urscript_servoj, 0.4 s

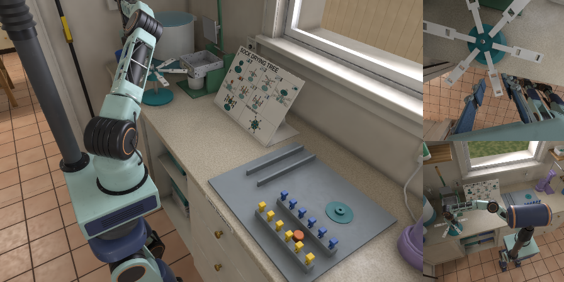R joints -44 56 52 55 -41 84 -124, 294 581 196, 0 0 -100, 48 -88 0, 46. Torso joints 431. Base. Camera -55 -664 793, 39 67 -63, 86 -51 0
servoj([-0.7636, 0.9833, 0.9027, 0.9622, -0.7156, 1.4651, -2.1721])
rq_move(171)
set_torso([0.431])
set_base([0.000, 0.000, 0.0000])

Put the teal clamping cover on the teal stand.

servoj([-0.7778, 0.9689, 0.9154, 0.8992, -0.7116, 1.5326, -2.1906])
set_base([0.000, 0.000, -0.0001])
